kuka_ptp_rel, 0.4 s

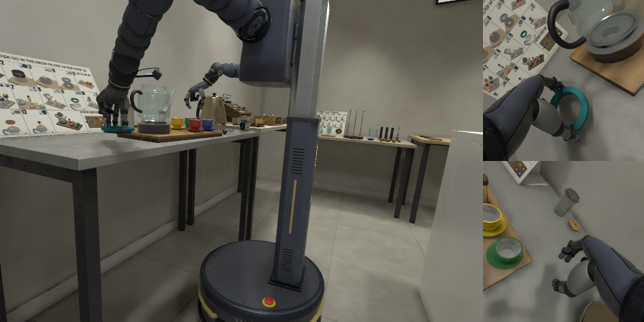R joints 65 69 -79 125 51 -56 44, 480 -230 932, 0 0 -100, 94 34 0, 43, tips 15 18 124, 24 75 125, 7 76 125, -10 40 66, -21 40 59. L joints 43 89 -75 118 61 -25 16, 421 362 853, 1 -1 -100, -90 43 -2, 90, tips 15 6 124, 24 -98 125, 6 -99 125, -10 -42 56, -22 -42 51. Torso joints 712. Base. Camera -228 1029 931, 32 -93 -19, -94 -34 7

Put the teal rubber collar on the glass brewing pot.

R: PTP_REL {A1 0.03, A2 -0.08, A3 0.00, A4 -0.01, A5 -0.01, A6 -0.08, A7 0.03}
R: GRIP(42.5)
L: PTP_REL {A1 6.87, A2 4.95, A3 9.35, A4 6.55, A5 18.14, A6 -12.71, A7 -11.63}
L: GRIP(74.9)
